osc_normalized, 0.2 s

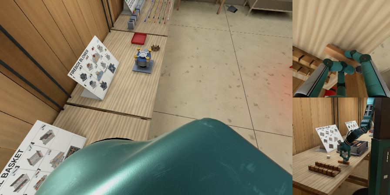R -125 434 47, -2 14 -99, -81 -58 -7, 26, tips 0 25 119, 17 10 154, -17 10 154. Base. Camera 80 -45 856, 38 -35 -86, -67 -74 0

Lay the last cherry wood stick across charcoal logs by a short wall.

[0.013, -0.012, 0.020, 0.000, 0.000, 0.000, 0.85, 0.000, 0.000, 0.000, 0.000, 0.000, 0.000, 0.000, 0.000, 0.000, 0.000, 0.000, 0.000]
